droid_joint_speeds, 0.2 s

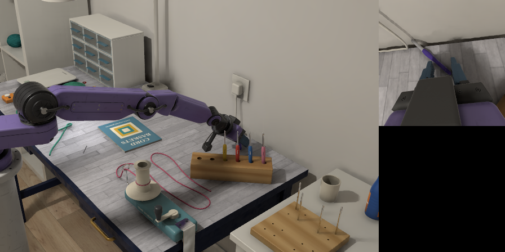R joints 24 -21 101 18 21 15 -26, 805 -61 28, 72 6 -69, 9 -100 0, 44. Camera -197 -964 813, 57 67 -48, 77 -64 2

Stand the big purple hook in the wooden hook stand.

[-0.08, 0.08, 0.12, -0.12, 0.05, -0.03, -0.06, 0.53]
